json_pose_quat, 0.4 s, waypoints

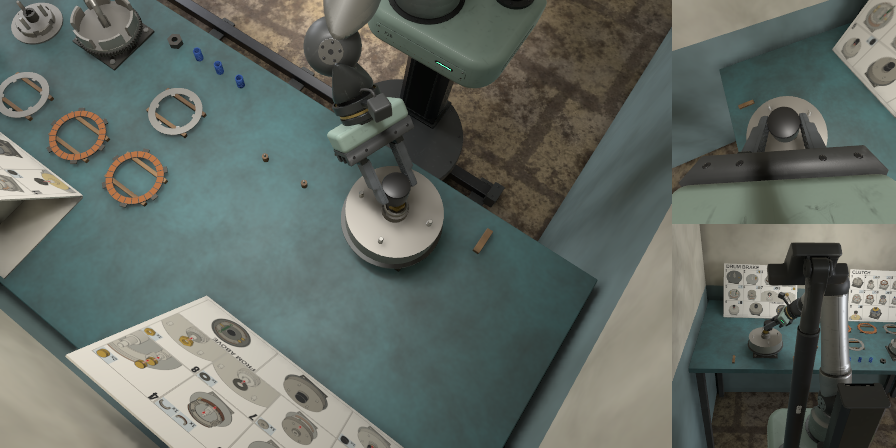R 509 211 162, 26 70 -67, 94 -35 -1, 43. Camera 811 318 863, -27 -19 -94, -58 81 0
{"arm": {"position": [0.509, 0.211, 0.162], "rotation": [0.234, -0.751, -0.520, -0.333], "gripper": 0.043}}

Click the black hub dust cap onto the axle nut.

{"arm": {"position": [0.512, 0.219, 0.138], "rotation": [0.235, -0.749, -0.524, -0.331], "gripper": 0.033}}
